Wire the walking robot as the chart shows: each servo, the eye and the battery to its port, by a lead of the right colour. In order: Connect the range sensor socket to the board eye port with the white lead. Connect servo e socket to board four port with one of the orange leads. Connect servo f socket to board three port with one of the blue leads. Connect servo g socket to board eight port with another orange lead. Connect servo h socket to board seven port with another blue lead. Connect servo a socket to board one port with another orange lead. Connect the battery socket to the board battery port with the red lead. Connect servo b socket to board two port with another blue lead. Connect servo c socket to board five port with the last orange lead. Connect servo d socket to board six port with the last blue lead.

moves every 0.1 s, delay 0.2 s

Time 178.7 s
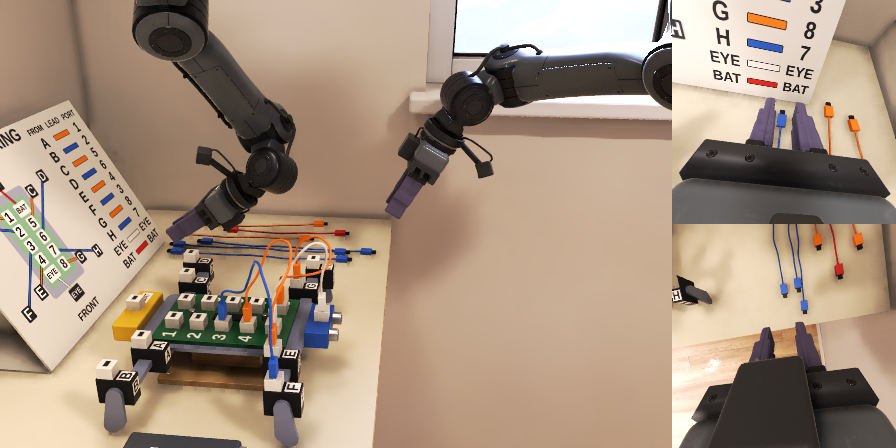C523 R521602508451587505511500599031e604531447 L425618518416553509511501599025e443521481

L500511500500500503496
L500509500
L500507500
L500505501501500500506
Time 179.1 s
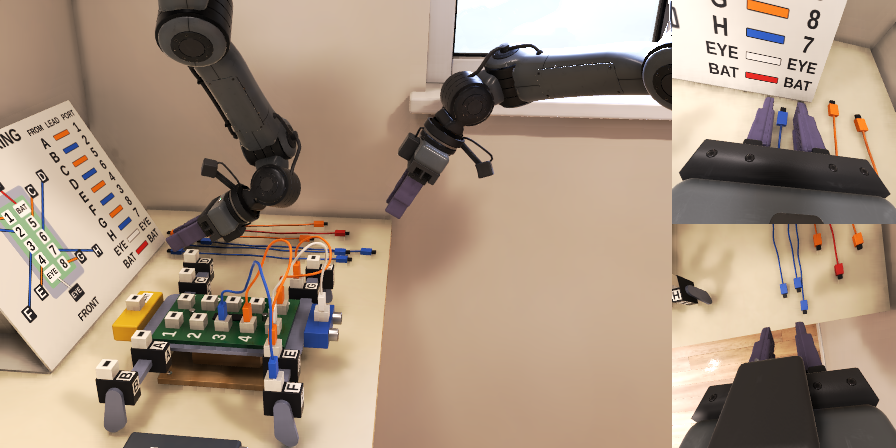C523 R521602508451587505511500599031e604531447 L425622518413548509510501599028e451523481

hold
hold
L500500500
hold
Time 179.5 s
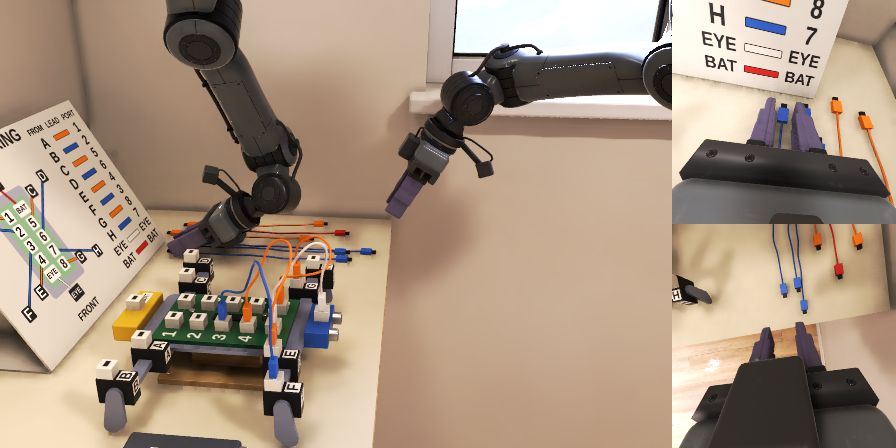C523 R521602508451587505511500599031e604531447 L425624518412548509510500599024e453523480

hold
hold
hold
L500500500500500500476
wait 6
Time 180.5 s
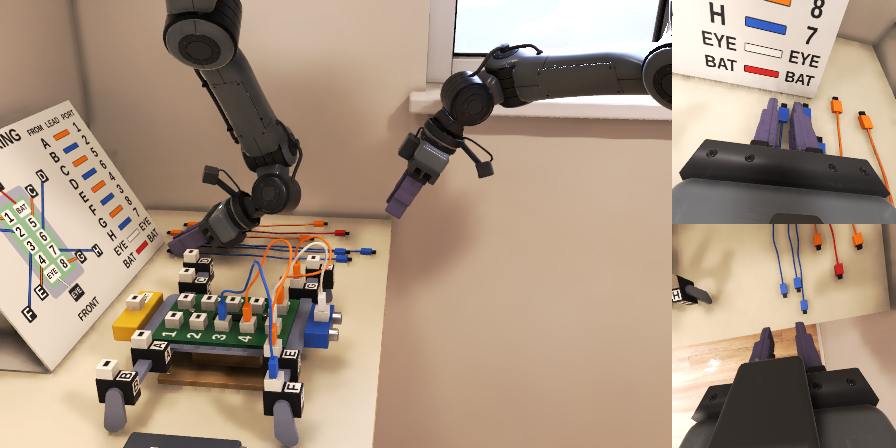C523 R521602508451587505511500599031e604531447 L425624518412548509510500599014e453523480

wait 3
L500497500499500498500
L500494500499500497500
L499489500499500496500
L500486499499500494500
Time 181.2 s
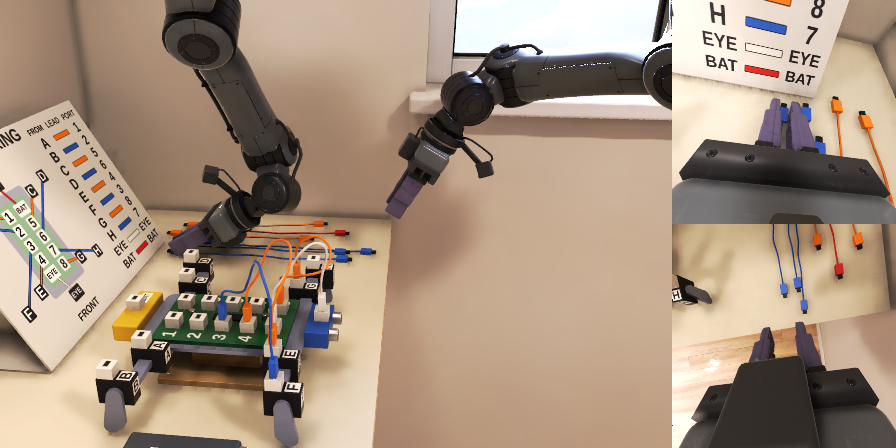C523 R521602508451587505511500599031e604531447 L425624518413549509510501599013e452523480

L500486500499500492500
L501489500499500491500
L502491500499500490500
L502492500499500490500
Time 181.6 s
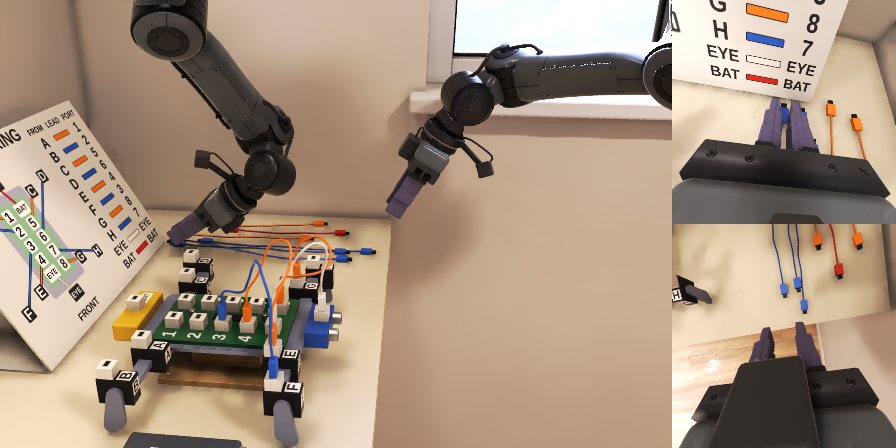C523 R521602508451587505511500599031e604531447 L425618518418557509511501599013e440520481

L502494500499500490500
L502496500498500490500
L502496499498500490500
L503495499499500490500
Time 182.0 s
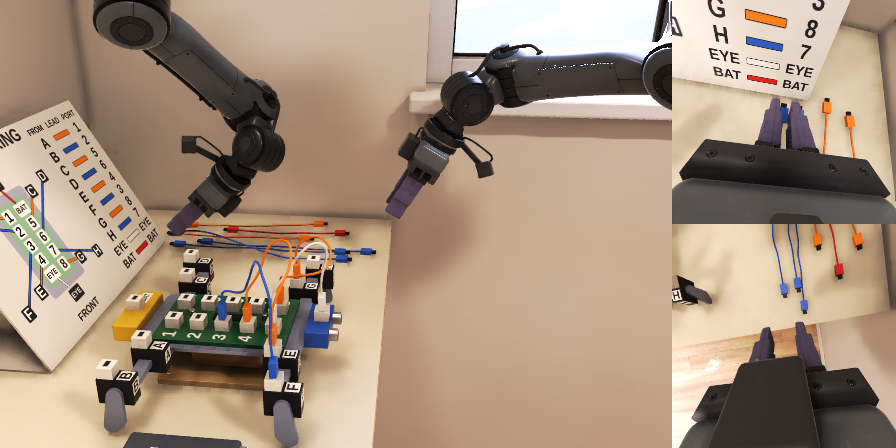C523 R521602508451587505511500599031e604531447 L426615518428569508511500599013e429516480

L503496499499500490500
L503496500499500490500
L503496500499500490500
L503496499499500490500
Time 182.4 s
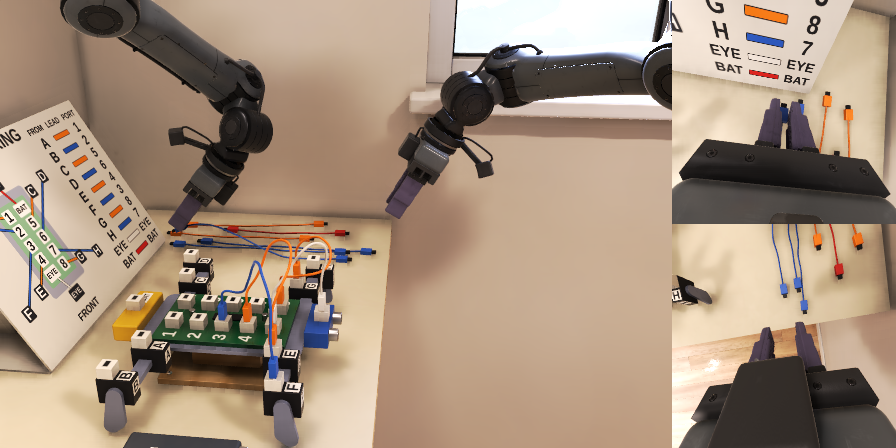C523 R521602508451587505511500599031e604531447 L427613518439579506512501599013e420512478

L503496499498500490500
L504495500498500490500
L504495500499500490500
L503495500499500490500
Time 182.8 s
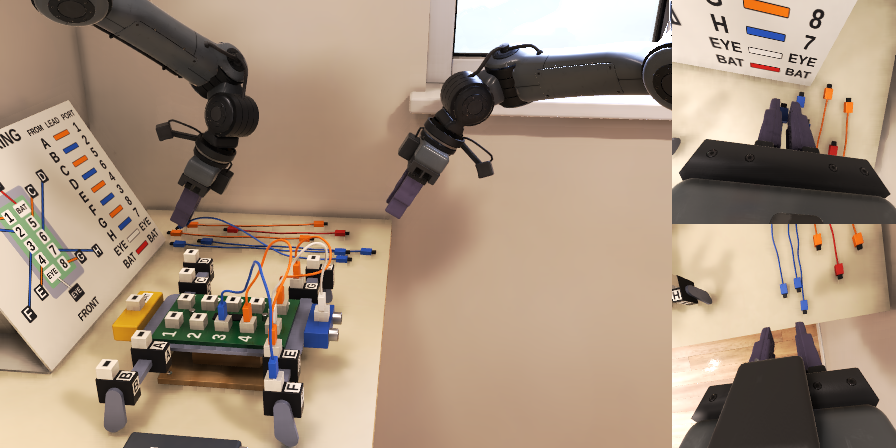C523 R521602508451587505511500599031e604531447 L429611517451587505512501599013e412508476

L504495500499500490500
L506495500499500490500
L507495499499500490500
L507496499499500490500
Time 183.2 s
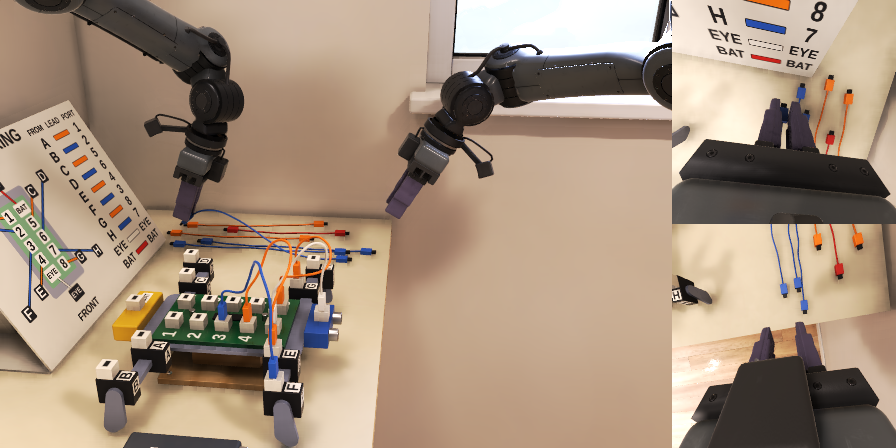C523 R521602508451587505511500599031e604531447 L431609517465594503512501599013e405504473

L507496499498500490500
L508496499498500490500
L509496499499500490500
L509495498499500490500
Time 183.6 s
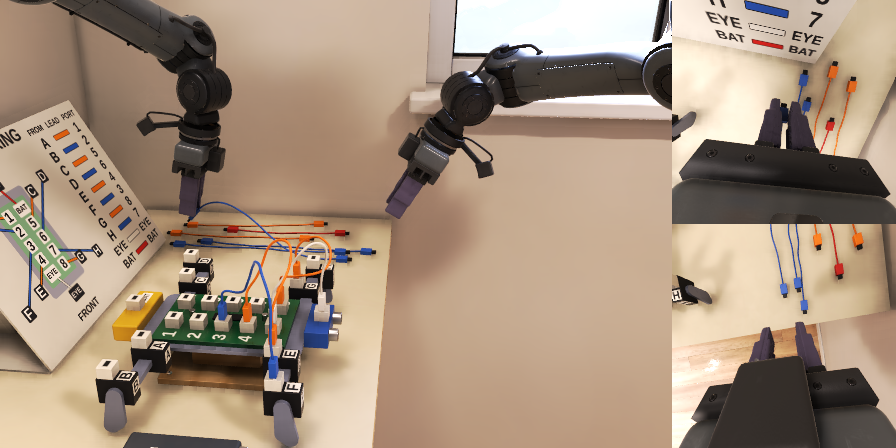C523 R521602508451587505511500599031e604531447 L434607517480598501512501599013e401502470

L509495498499500490500
L510495499499500490500
L510494499499500490500
L510493499499500490500
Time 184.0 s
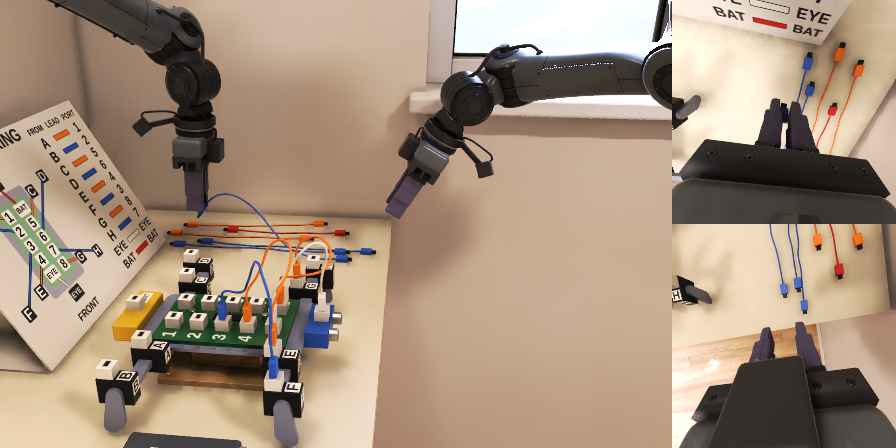C523 R521602508451587505511500599031e604531447 L438604516495600500512501599013e398499468

L510493499498500490500
L511493498498500490500
L512492498499500490500
L512490498499500490500
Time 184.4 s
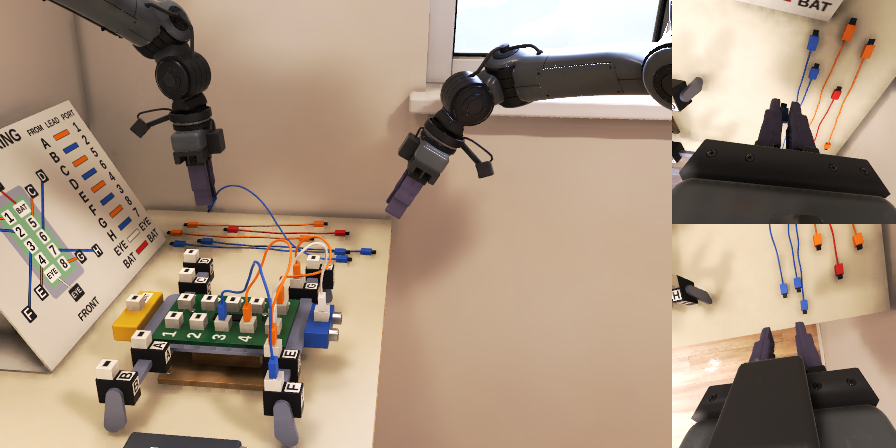C523 R521602508451587505511500599031e604531447 L442601516510600498512501599013e395498466

L512487499499500490500
L514485499499500490500
L516483498499500490500
L517482497498500490500
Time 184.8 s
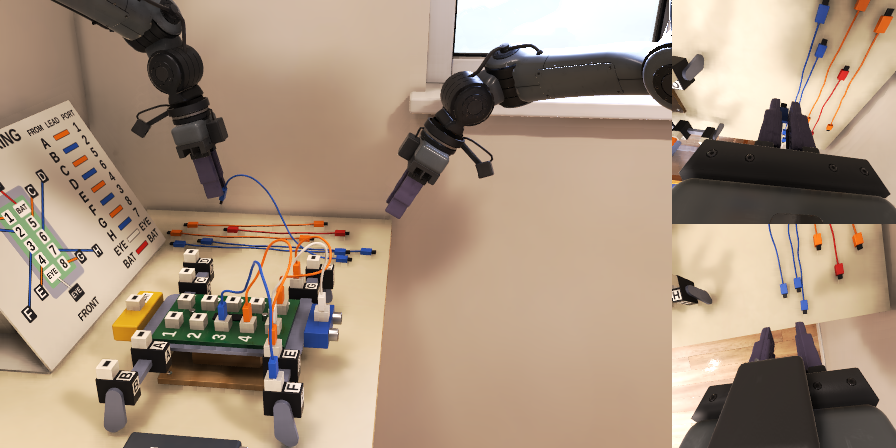C523 R521602508451587505511500599031e604531447 L448597515524597496513501599013e393496464

L518480497498500490500
L519478497499500490500
L518478497499500491500
L518479498499500493500
